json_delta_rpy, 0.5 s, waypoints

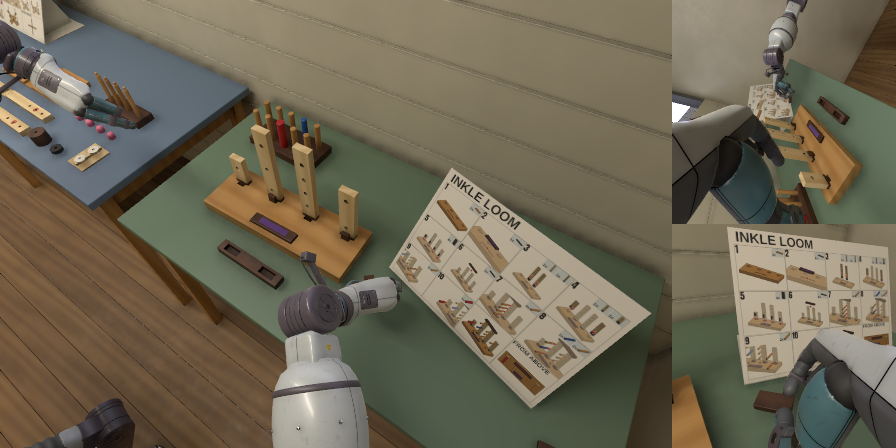R 837 -203 848, 32 32 -89, 80 -59 7, 9, tips 25 36 133, 26 76 135, 9 55 79. L 612 429 1080, 58 0 -82, -14 98 -10, 37, tips 21 -19 153, 21 -97 155, 9 -54 93. Base. Camera 545 -456 1637, 36 46 -81, 76 -65 -3

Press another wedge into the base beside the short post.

{"right": {"position": {"x": -6.0, "y": 36.6, "z": 38.0}, "rotation": {"roll": -12.0, "pitch": 6.2, "yaw": 17.7}, "grip": 0.00, "thumb": {"thumb_x": -0.1, "thumb_y": 4.7, "thumb_z": -1.4}, "index": {"index_x": 1.0, "index_y": -5.8, "index_z": -2.5}, "middle": {"middle_x": 0.0, "middle_y": 0.4, "middle_z": -0.5}}, "left": {"position": {"x": 0.1, "y": 0.0, "z": 0.2}, "thumb": {"thumb_x": 0.0, "thumb_y": -0.1, "thumb_z": 0.0}, "index": {"index_x": 0.0, "index_y": 0.1, "index_z": 0.0}, "middle": {"middle_x": 0.0, "middle_y": -0.2, "middle_z": -0.3}}}
